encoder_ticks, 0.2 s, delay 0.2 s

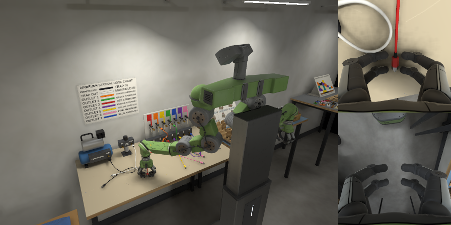R joints 102 -41 86 73 105 165 8, 15 -511 195, 0 0 -100, 100 -8 0, 25, tips 18 -21 131, 18 21 130, -18 21 131, -18 -21 131. L joints 35 -23 77 26 29 -96 62, 401 418 -3, 1 0 -100, -39 -92 0, 24, tips 19 20 130, 18 -20 130, -18 -21 130, -18 20 130. Torso joints 829. Base. Camera -709 814 982, 81 -43 -39, -48 -88 -3
3205,1583,3023,2883,3243,3922,2136,25,18,-21,131,18,21,130,-18,21,131,-18,-21,131,2442,1788,2927,2349,2383,950,2752,24,19,20,130,18,-20,130,-18,-21,130,-18,20,130,829,0,0,2048

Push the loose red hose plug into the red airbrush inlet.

3204,1581,3024,2884,3243,3922,2137,25,18,-21,131,18,21,130,-18,21,131,-18,-21,130,2413,1831,2901,2324,2381,958,2777,14,19,15,131,18,-15,130,-18,-16,130,-18,16,131,829,0,0,2048
